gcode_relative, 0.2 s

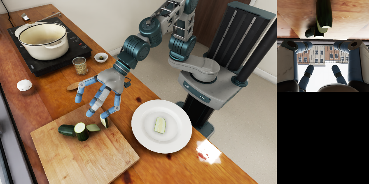R 719 -72 178, 80 4 -60, 39 73 56, 83, tips 0 -51 157, 51 0 157, 0 51 158, -51 0 158. Camera 820 282 646, -44 -49 -75, -77 64 4

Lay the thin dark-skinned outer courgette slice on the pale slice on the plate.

G91 G1 X4.3 Y0.2 Z-7.9 A0.0 B0.0 C0.0 S83.1
